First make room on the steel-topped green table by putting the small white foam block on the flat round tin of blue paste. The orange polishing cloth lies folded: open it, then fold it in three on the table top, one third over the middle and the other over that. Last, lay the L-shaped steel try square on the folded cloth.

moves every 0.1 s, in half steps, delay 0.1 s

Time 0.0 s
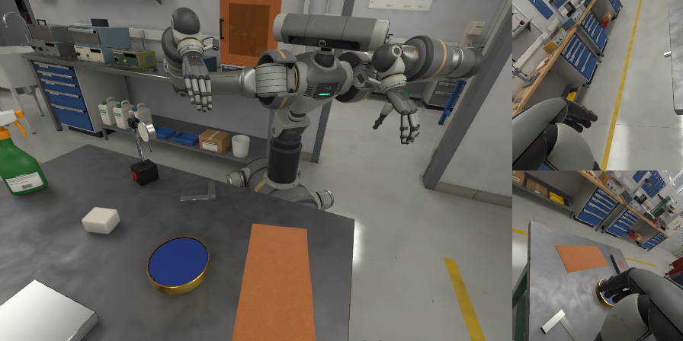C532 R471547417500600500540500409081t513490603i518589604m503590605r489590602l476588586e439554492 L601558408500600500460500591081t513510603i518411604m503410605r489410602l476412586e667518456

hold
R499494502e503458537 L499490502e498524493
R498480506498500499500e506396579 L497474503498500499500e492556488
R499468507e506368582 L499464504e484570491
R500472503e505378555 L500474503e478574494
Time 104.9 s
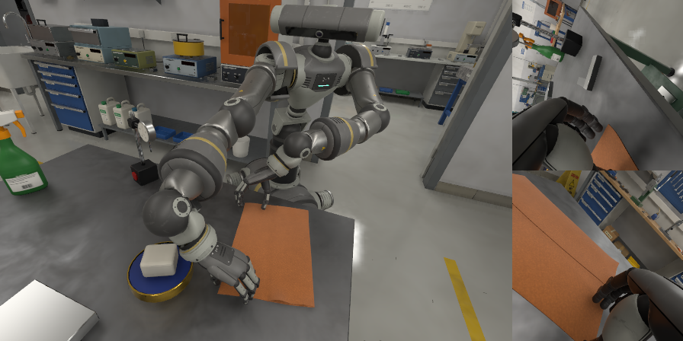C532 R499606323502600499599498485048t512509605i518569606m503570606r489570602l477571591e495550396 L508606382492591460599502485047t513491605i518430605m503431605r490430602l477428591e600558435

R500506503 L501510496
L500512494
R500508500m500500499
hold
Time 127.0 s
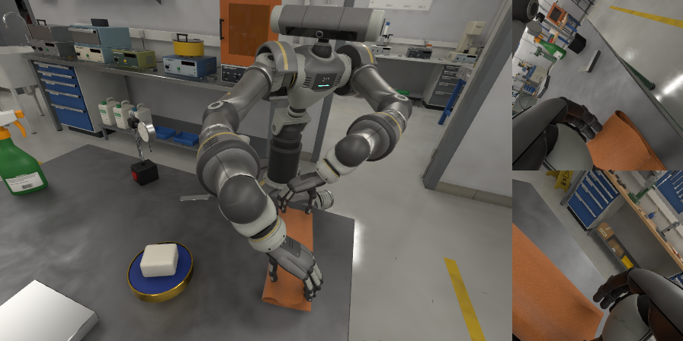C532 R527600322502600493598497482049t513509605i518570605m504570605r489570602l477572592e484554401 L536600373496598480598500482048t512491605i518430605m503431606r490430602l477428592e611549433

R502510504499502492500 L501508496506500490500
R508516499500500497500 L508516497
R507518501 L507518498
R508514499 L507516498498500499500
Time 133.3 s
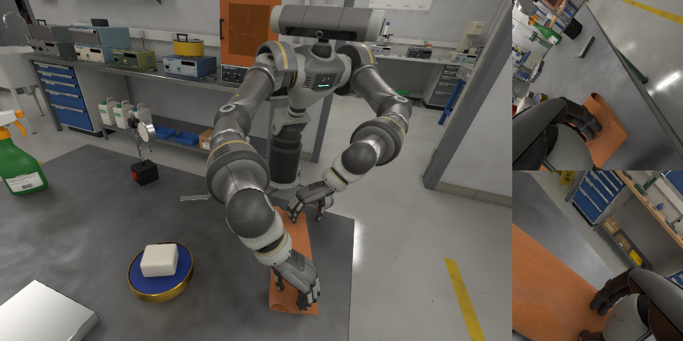C532 R528605320495600499598505481025t513520604i518557605m504559605r489555602l476557592e493554398 L543605371501599484599497490048t512491605i518430605m503430606r490430602l477428592e613551433

Rt500494500i500506500m500505500r500510500l501509500 L513500509e520492501
Rt499489500i500509500m500508500l500513500 L515502507e520492501
Rt499486500i500510500m500509500r500513500l500514500
Rt500487500r500509500 L502502501
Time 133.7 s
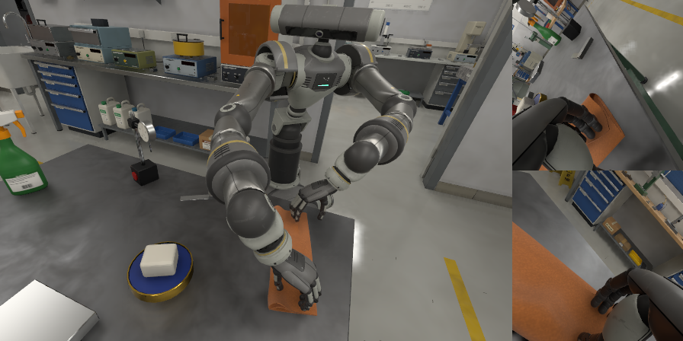C532 R528605320495600499598505481035t513516604i518563605m504563605r489561602l477564592e493554398 L546605373501599484599497490048t512491605i518430605m503430606r490430602l477428592e617550434

Rt500491500
hold
R500500500 L502500501i500501501
Rt500500501 L509500505
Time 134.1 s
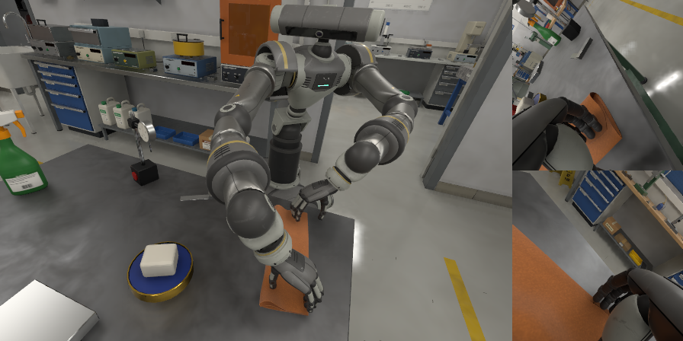C532 R528605320495600499598505481053t513504604i518570605m504569605r489570602l477572592e493554398 L546605373501599484599497490048t512491605i518430605m503430606r490430602l477428592e617550434

Rt500501500 L516500509
Rt500503500 L513500506i500501500
Rt499504500
Rt499504500
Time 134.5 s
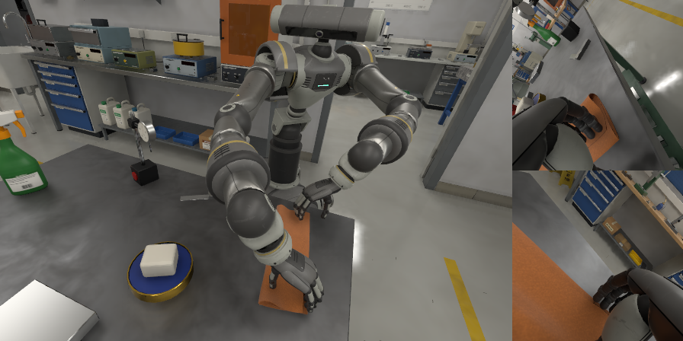C532 R528605320495600499598505481053t513504604i518570605m504569605r489570602l477572592e493554398 L548605374501599484599497490048t512491605i517430606m503430606r490430602l477428592e621550434

R500500500
R500494500t499503500 L500494500
R500472500t499503500 L500472500i501501499
R499446502500502500500 L500448500
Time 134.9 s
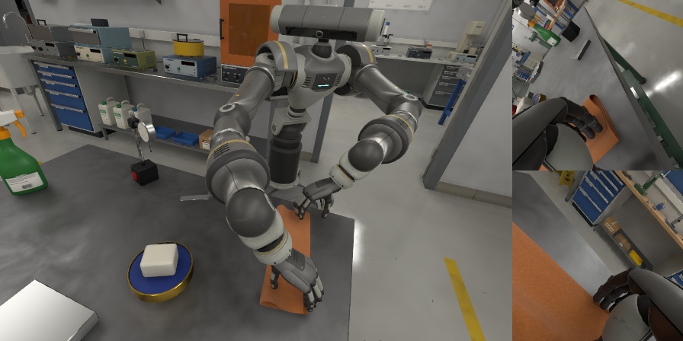C532 R528604320494600499598505481049t512508604i518570605m504569605r489570602l477572592e493554398 L548604374501599484599497490048t512491605i517431606m503430606r490430602l477428592e621550434

R496432507500510500500t500501500 L505434504i500499500
R492434512499520502500 L515432510500498500500e528456501
R488446514497530503500 L536440523500494500500e557456510
R488460516497536503500 L555450537500490503500e581464523
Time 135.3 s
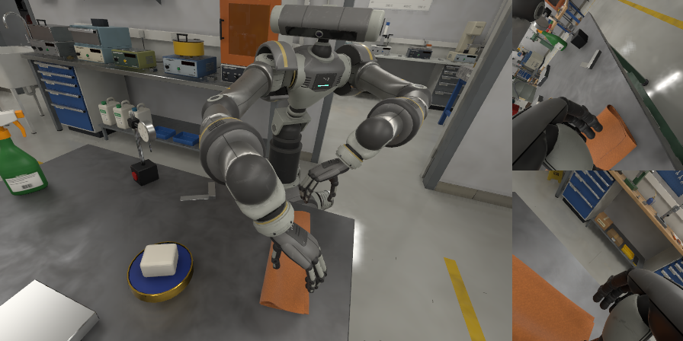C532 R527590322493600499595506470048t512510604i518570605m504569605r489570602l477572592e485549400 L551590376502599484600497491048t512491605i518430605m503430606r490430602l477428592e625542434

R489470519499536502500 L570462545500488503500e593472533
R489474519499536502500 L576470550500488503500e595474540
R487478518499538502500 L577474551500488503500
R487478518497538503500 L579472552500488500500
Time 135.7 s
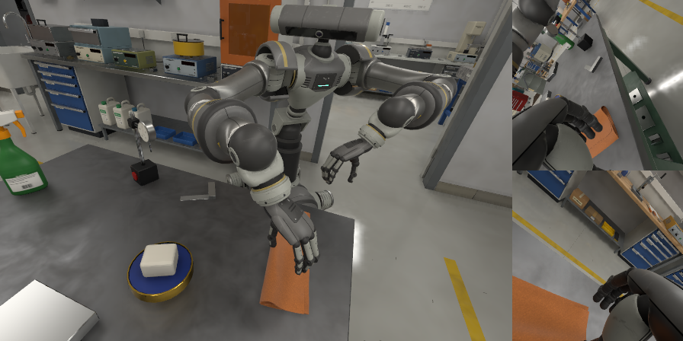C532 R524584326491600499583507445048t512510604i518570605m504569605r489570602l477572592e474546406 L566582386501599483600499500048t512491605i518430605m503430606r490430602l477428592e644535441

R487478518499538504500 L576472553500488500500
R487478518500538503500 L576474553500488503500e574480564
R487478518500538503500 L576474550500488503500e570480569
R487478518500538503500 L571476546500488500500e560486565
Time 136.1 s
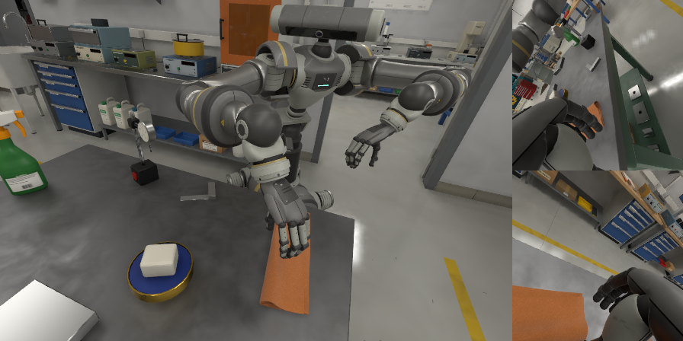C532 R521579330488599501563508423048t512510604i518570605m504569605r489570602l477572592e467544410 L584576397502598483600500510048t512491605i518430605m503430606r490430602l477428592e663531454

R487480518500538503500 L554482536500492500500e545492552
R486480517502538504500 L536488523502496501500e528494535
R484480518502538504500 L518494510
R484482521500536503500 L505498504500498500500
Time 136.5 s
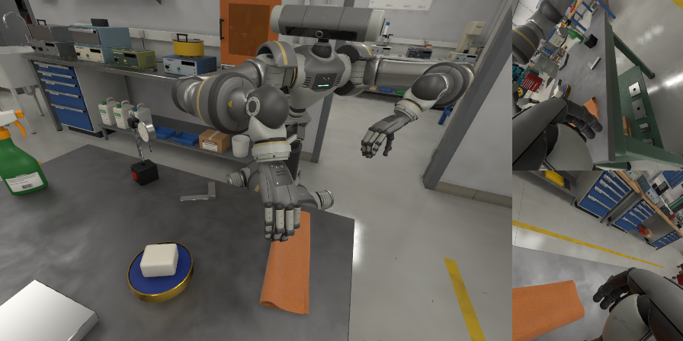C532 R518574334487599505538510408048t512510604i518570605m504569605r489570602l477572592e464541412 L594572404502598483599501515048t512491605i518430605m503430606r490430602l477428592e673529465

R483484522500536503500
R483484522500538503500
R483486525502538501500e493488505
R482490527502538501500e492488506
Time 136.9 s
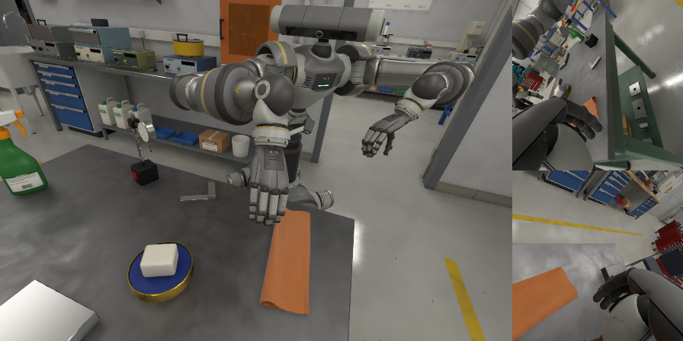C532 R514570340487599509510510401048t512510604i518570605m504569605r489570602l477572592e462540414 L594572405502598482599501516048t512491605i518430605m503430606r490430602l477428592e674528466

R478492529502538501500
R478494531502538501500
R477496533500536500500
R476500534500536500500
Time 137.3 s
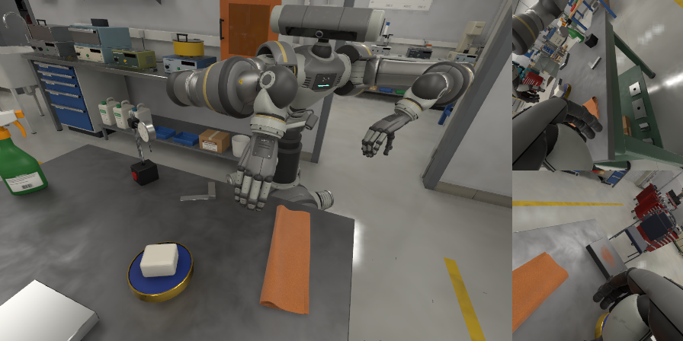C532 R510569346490599513481511402048t512510604i518570605m504569605r489570602l477572592e460538415 L594572405502598482599501516048t512491605i518430605m503430606r490430602l477428592e674528466

R473502537500538500500
R472504542500538500500
R471508546498538499500
R469512548497536500500
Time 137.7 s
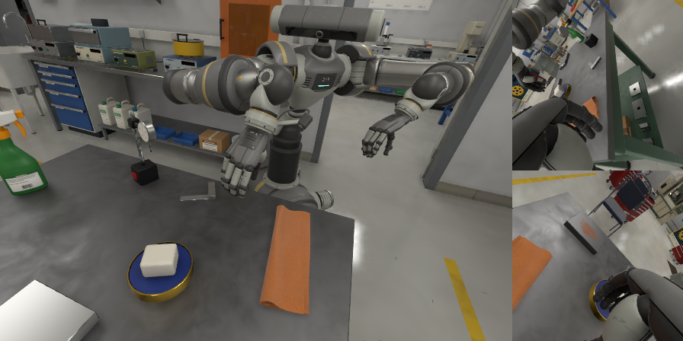C532 R504569355494599515454510412048t512510604i518570605m504569605r489570602l477572592e456538419 L594572405502598483599501516048t512491605i518430605m503430606r490430602l477428592e674528466

R468516549497536500500
R465520552496538499500
R463524558496538499500
R462528562494536500500 L500500500
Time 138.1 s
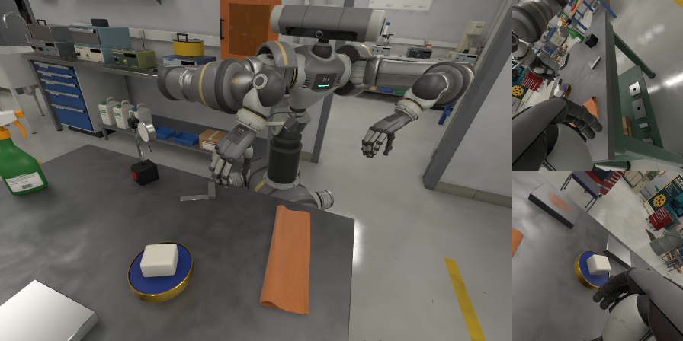C532 R496573367499599512431508428048t512510604i518570605m504569605r489570602l477572592e451538426 L594572405502598483599501516048t512491605i518430605m503430606r490430602l477428592e674528466

R461532564493536499500
R459534565493538499500
R459534565493538502500
R459534565493536502500
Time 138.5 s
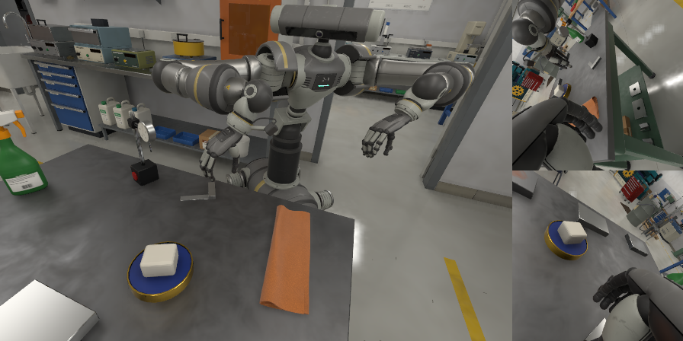C532 R488580381502600506413504451048t512510604i518570605m504569605r489570602l477572592e444536436 L594572405502598483599501516048t512491605i518430605m503430606r490430602l477428592e674528466

R461532564493536502500
R462530562493534502500e483490544 L500500500
R470526550496528502500
R478518534497520500500
